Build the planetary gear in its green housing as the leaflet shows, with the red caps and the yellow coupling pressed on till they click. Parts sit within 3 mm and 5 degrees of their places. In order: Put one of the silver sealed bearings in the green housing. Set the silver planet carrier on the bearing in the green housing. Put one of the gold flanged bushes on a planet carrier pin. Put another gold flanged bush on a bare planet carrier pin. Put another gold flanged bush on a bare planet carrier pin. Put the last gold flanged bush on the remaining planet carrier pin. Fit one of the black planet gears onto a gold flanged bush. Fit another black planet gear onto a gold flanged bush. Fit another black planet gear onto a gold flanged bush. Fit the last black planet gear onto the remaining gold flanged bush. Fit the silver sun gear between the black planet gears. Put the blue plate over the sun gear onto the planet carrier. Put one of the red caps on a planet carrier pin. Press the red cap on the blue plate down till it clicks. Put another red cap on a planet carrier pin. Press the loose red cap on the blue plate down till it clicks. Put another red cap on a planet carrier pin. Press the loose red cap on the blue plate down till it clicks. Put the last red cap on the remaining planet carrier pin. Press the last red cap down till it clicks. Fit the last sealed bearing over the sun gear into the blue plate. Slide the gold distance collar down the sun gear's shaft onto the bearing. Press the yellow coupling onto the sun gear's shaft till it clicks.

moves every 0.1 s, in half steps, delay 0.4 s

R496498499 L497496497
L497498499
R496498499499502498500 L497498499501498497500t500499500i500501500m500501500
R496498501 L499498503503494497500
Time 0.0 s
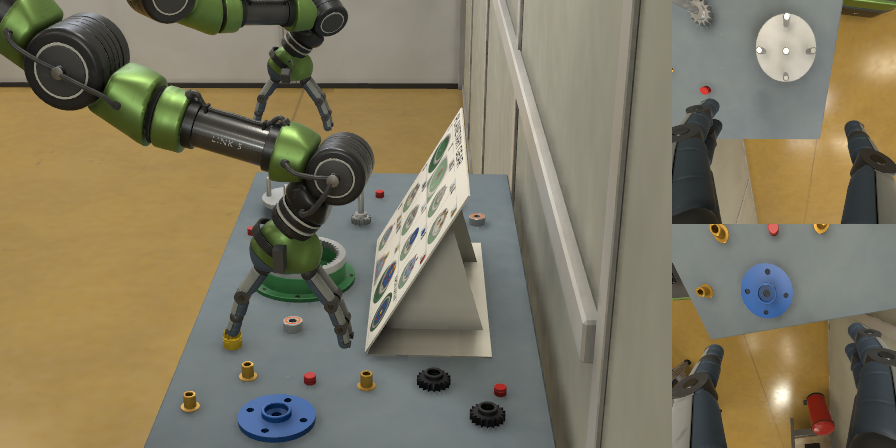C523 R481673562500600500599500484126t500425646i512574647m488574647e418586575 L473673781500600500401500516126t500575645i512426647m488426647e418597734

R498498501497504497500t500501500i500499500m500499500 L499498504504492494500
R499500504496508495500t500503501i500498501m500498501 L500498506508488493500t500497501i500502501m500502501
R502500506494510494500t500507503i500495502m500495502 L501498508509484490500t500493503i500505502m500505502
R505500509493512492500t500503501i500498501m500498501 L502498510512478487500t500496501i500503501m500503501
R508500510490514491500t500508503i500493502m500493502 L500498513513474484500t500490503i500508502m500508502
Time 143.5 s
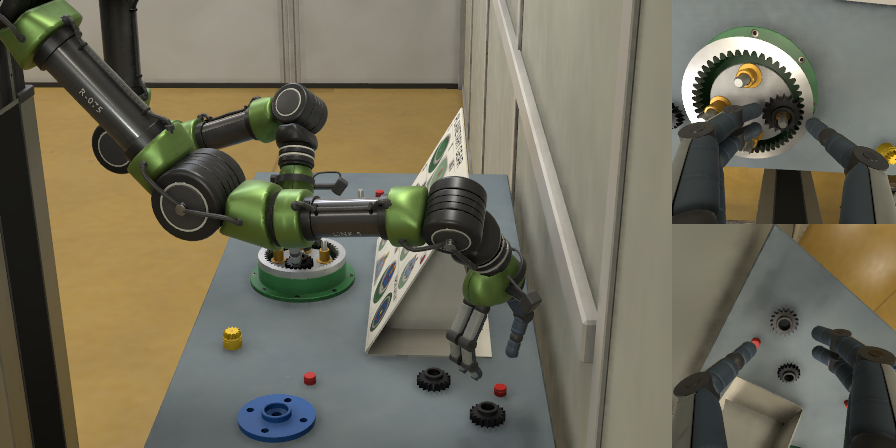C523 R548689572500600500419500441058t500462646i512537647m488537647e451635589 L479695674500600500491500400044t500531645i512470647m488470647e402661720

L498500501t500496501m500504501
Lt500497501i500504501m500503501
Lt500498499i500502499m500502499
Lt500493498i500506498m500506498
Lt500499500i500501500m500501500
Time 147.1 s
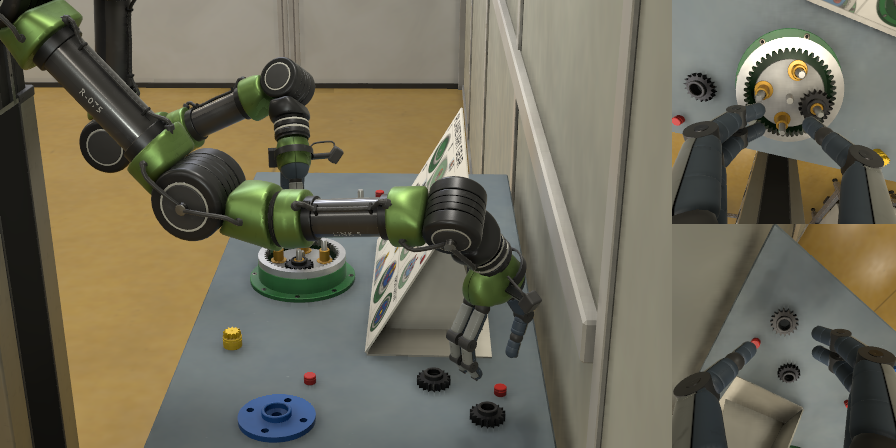C523 R548689572500600500419500441058t500462646i512537647m488537647e451635589 L477687688500600500515500401040t500529646i512472647m488472647e396660720

L491500580502462499500t500503500i500497500m500496500
L491500576502464499500t500504500i500497500m500496500
L491500569502466499500i500497500
L490498561502470499500t500503500i500497500m500497500
L489500553502472499500
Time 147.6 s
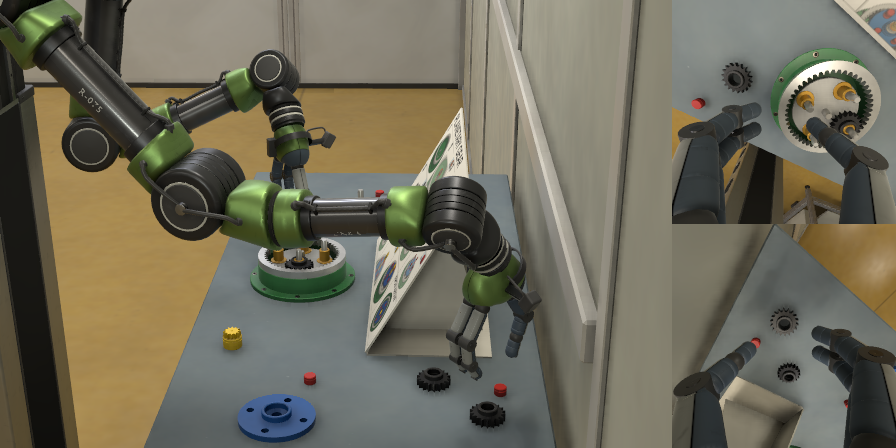C523 R548689572500600500419500441058t500462646i512537647m488537647e451635589 L476688705500600499544500410049t500534646i512468647m488468647e386659717

L491502546502476499500t500502500i500497500m500498500
L492512541502478499500i500498500
L493522539500482500500
L494538530500486500500m500499500
L494550519
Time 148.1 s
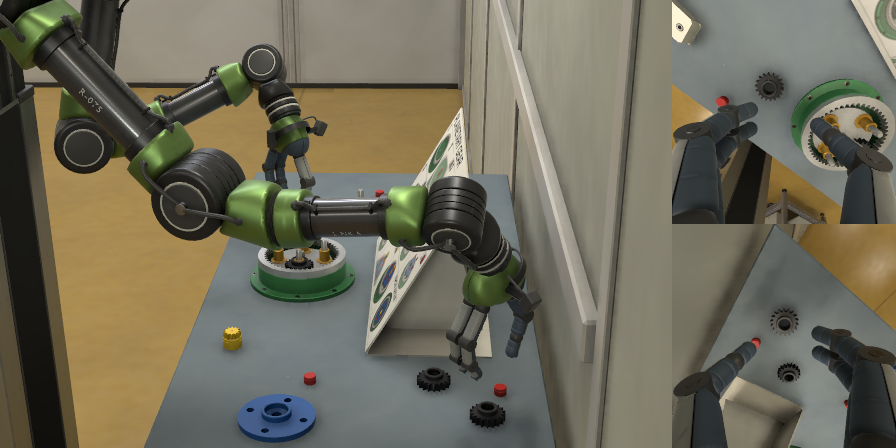C523 R548689572500600500419500441058t500462646i512537647m488537647e451635589 L474688717500600500562500421056t500537646i512464647m488464647e383658712

L497552510
L497548503502498499500
L498538501
L497528499
L498518501
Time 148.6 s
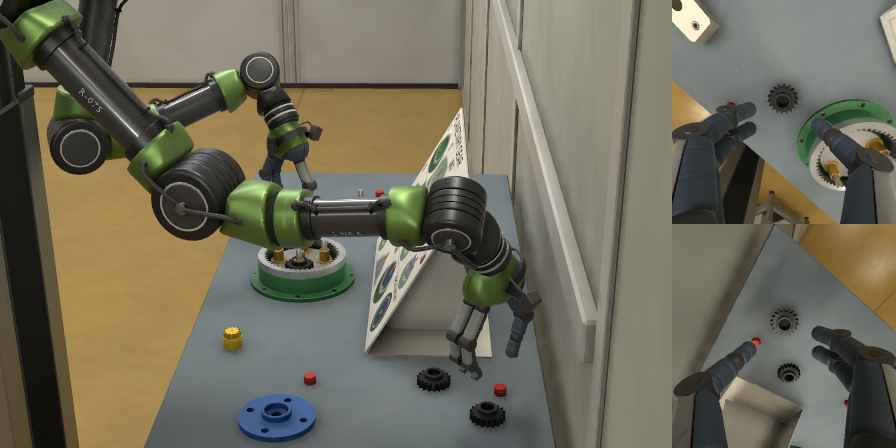C523 R548689572500600500419500441058t500462646i512537647m488537647e451635589 L473695722500600500568500427058t500538646i512463647m488463647e381657710

L498508501
hold
hold
L498500501500502500500
L498502501500506500500
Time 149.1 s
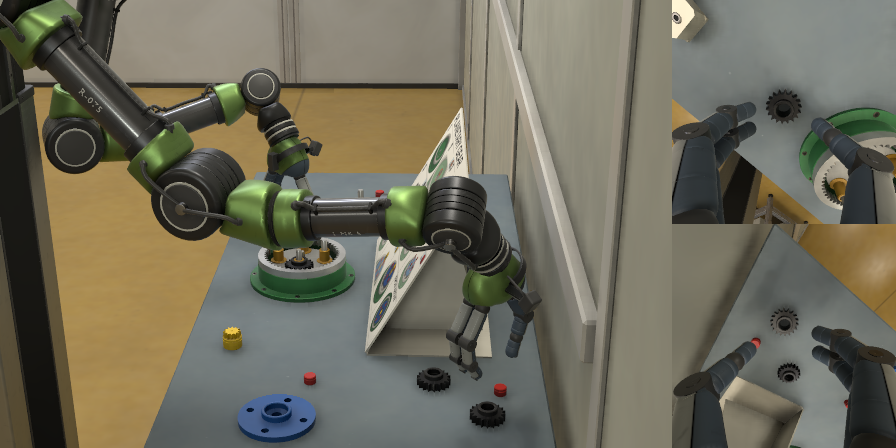C523 R548689572500600500419500441058t500462646i512537647m488537647e451635589 L473701722500600501569500427058t500538646i512463647m488463647e380656709

L498502501500512500500
L498504501500516500500
L497504499500518500500
L497506499498518501500
L497506499498518501500
L498506501500518500500
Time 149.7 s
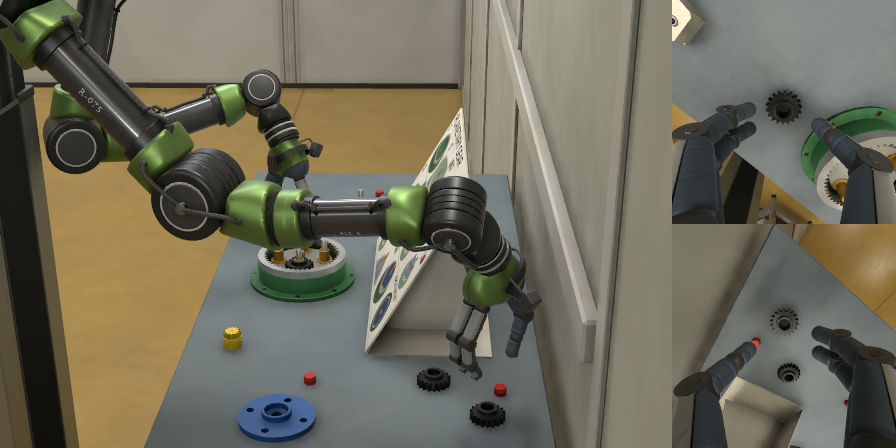C523 R548689572500600500419500441058t500462646i512537647m488537647e451635589 L473701722500600501566500425058t500538646i512463647m488463647e380657709

L498506501500518500500
L498504501500516500500
L497506499500518500500
L497506499500518500500
L497506499500518500500
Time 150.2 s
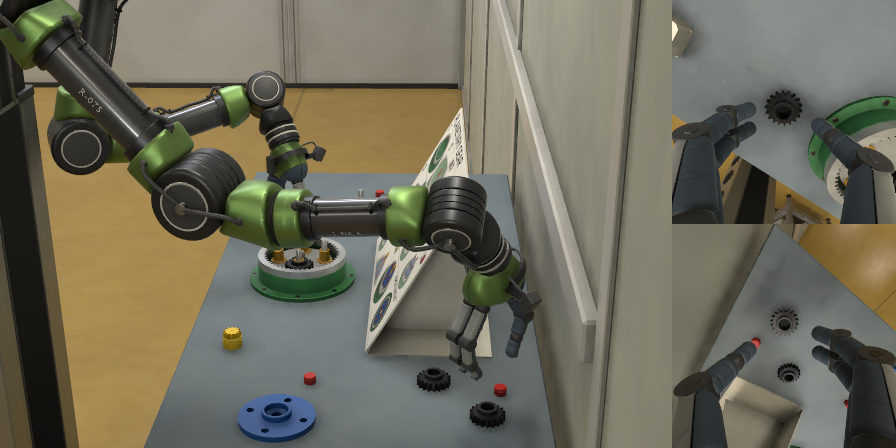C523 R548689572500600500419500441058t500462646i512537647m488537647e451635589 L473702722500600500555500417058t500538646i512463647m488463647e382657710

L498506501500516500500
L498508501500514500500
L498510501500512500500
L498514501
L498518501
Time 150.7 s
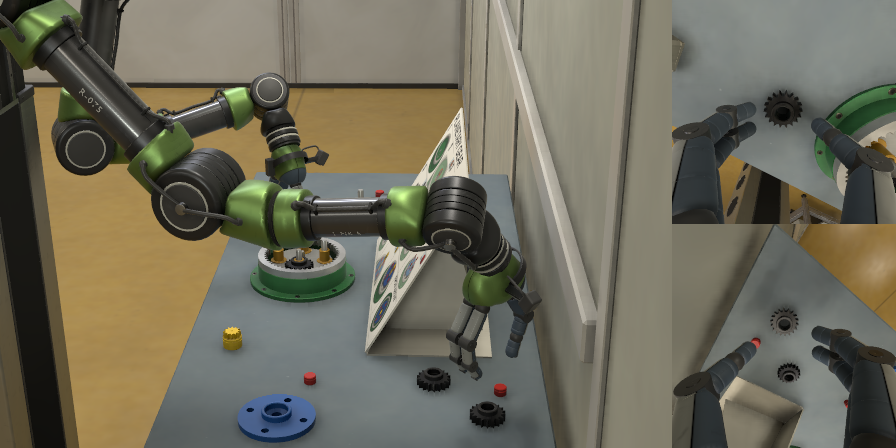C523 R548689572500600500419500441058t500462646i512537647m488537647e451635589 L473704722500600500545500411058t500538646i512463647m488463647e384658710

L498520501500502500500
L498520501
L498518501
L498514501
L498512501
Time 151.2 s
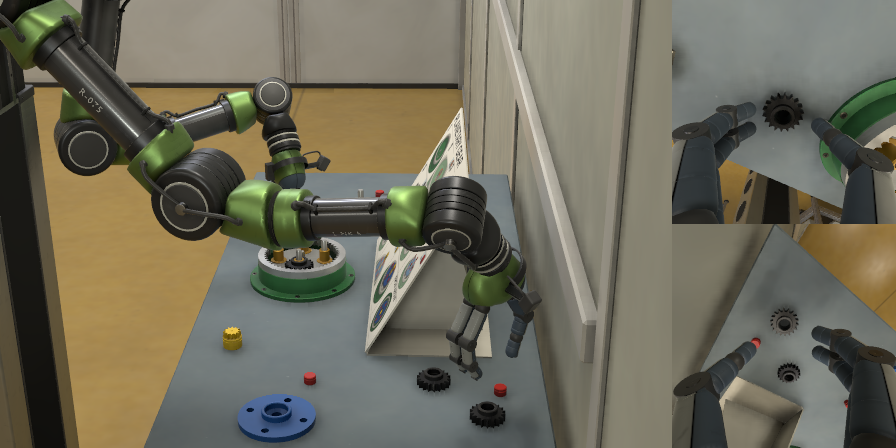C523 R548689572500600500419500441058t500462646i512537647m488537647e451635589 L473707722500600501540500408058t500538646i512463647m488463647e385658710

L498512501
hold
hold
hold
Lt500496500i500504500m500504500
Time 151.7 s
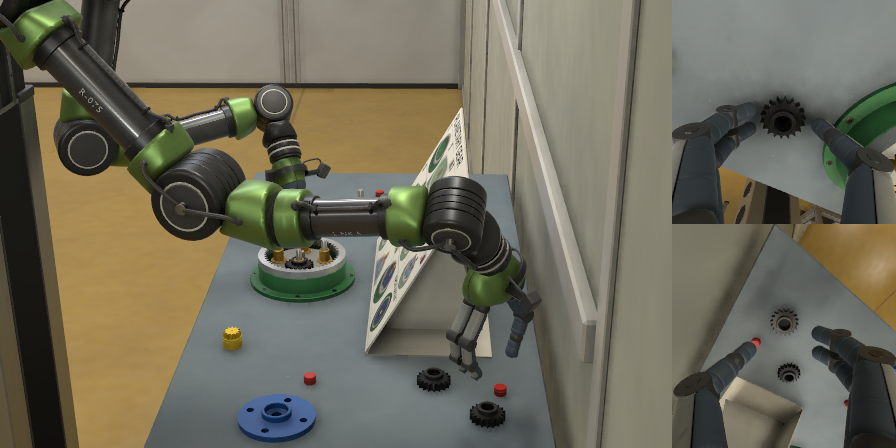C523 R548689572500600500419500441058t500462646i512537647m488537647e451635589 L473710722500600501540501408058t500538646i512463647m488463647e384658710

Lt500495500i500505500m500505500
Lm500505500
Lt500495500i500505500m500505500
Lt500495500i500505500m500505500
Lt500495500i500505500m500505500
Lt500495500i500506500m500505500
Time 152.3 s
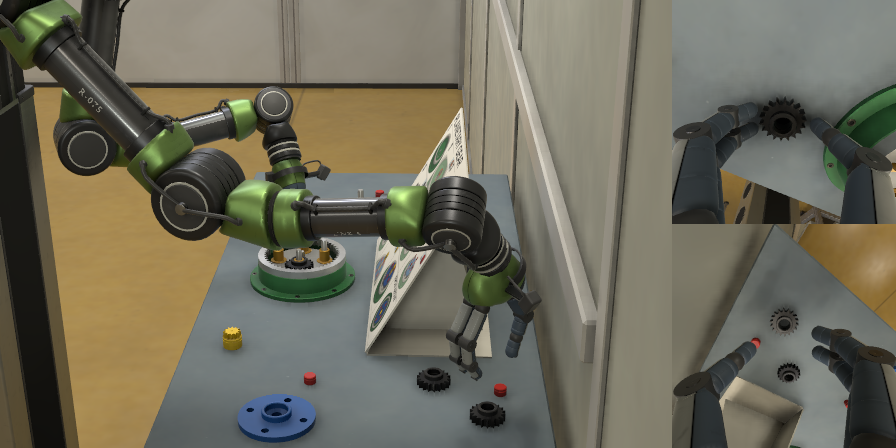C523 R548689572500600500419500441058t500462646i512537647m488537647e451635589 L473710722500600500540500408053t500536646i512465647m488466647e384658710

Lt500494500i500506500m500500499
Lt500498500i500501500m500499500
L498496501t500495499i500503499m500504499
L500488500t500491498i500507498m500508499
L500474500t500488496i500509497m500510498
L500458500t500489497i500509498
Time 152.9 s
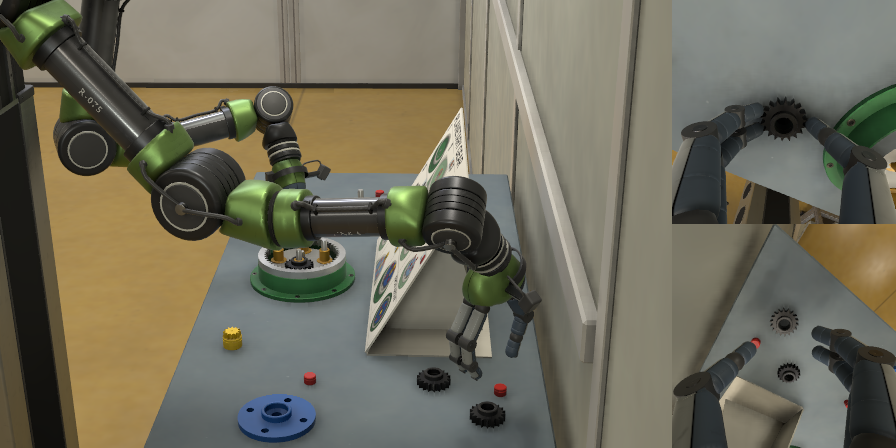C523 R548689572500600500419500441058t500462646i512537647m488537647e451635589 L473710722500600500540500408044t500532646i512471647m488471646e384658710

L498444501t500489497i500509498m500510498
L498432501
L499426498
L502422495500502500500
L505426485500506500500
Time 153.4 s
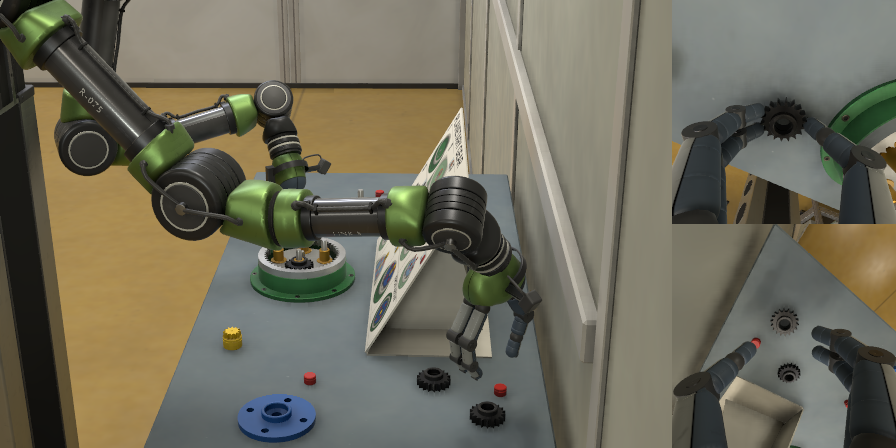C523 R548689572500600500419500441058t500462646i512537647m488537647e451635589 L473705722500600501540500408040t500529645i512472646m488472647e385658711

L508432476500510500500
L512448464498514501500
L517466453498518501500
L524482444498522501500
L527492435500526500500
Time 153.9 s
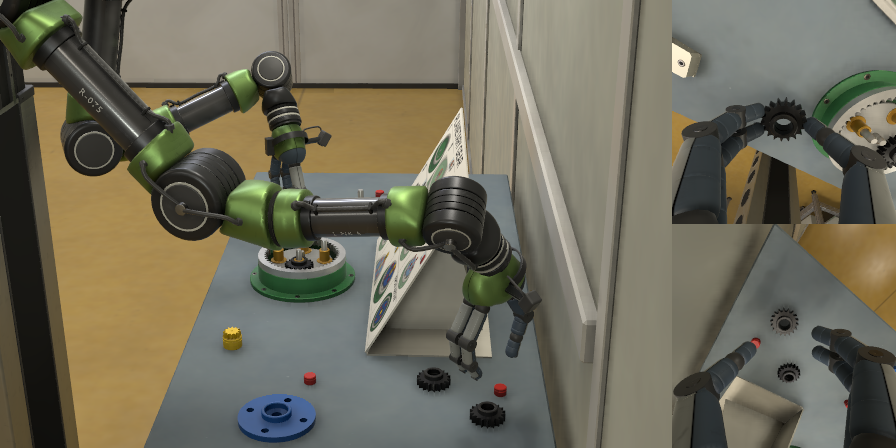C523 R548689572500600500419500441058t500462646i512537647m488537647e451635589 L474691720500600501538501407040t500529645i512472646m488472647e388659712

L528498430500528500500
L528500426499530498500
L529500428497530499500
L528498432497528499500
L527498439498524501500
